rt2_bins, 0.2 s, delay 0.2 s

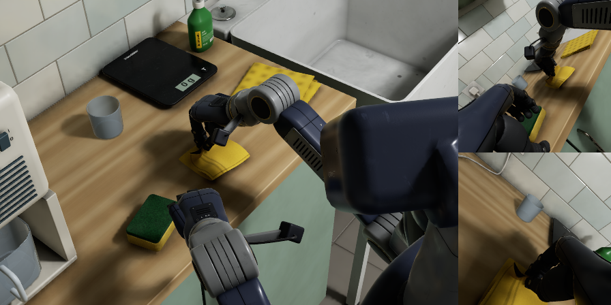R 614 -347 911, 21 -1 -98, 98 0 21, 0, tips 16 41 124, 21 52 126, 5 52 127, -12 49 122, -28 50 109. L 428 -145 981, 28 -20 -94, -77 54 -34, 45, tips 15 -17 124, 21 -77 125, 4 -77 125, -12 -77 121, -28 -80 109. Camera -29 312 1785, 47 -53 -70, -78 -63 -4

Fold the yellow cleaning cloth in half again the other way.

0 130 128 128 128 128 128 174 127 122 128 128 133 127 128 131 127 128 129 128 129 129 128 128 128 128 128 128 128 136 128 128 128 128 128 128 128 128 128 128 128 128 128 128 128
